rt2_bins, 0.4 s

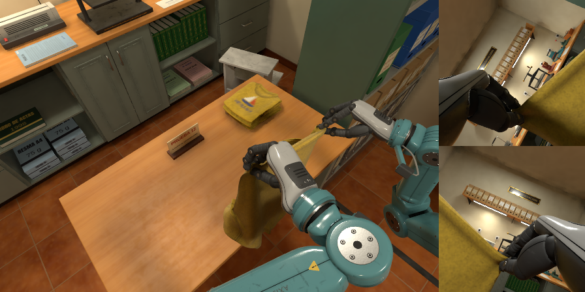R 500 -279 387, 69 35 -63, 69 -8 72, 0, tips 15 35 125, 22 49 125, 4 45 124. L 503 -35 466, 69 7 -72, -69 37 -63, 0, tips 15 -37 125, 22 -50 126, 3 -47 126. Base. Camera 329 174 880, 48 -37 -80, -66 -75 -5

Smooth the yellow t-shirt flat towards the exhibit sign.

0 126 129 119 128 128 128 255 128 128 128 128 128 128 128 128 128 126 129 120 128 128 128 255 128 128 128 128 128 128 128 128 128 128 128 128
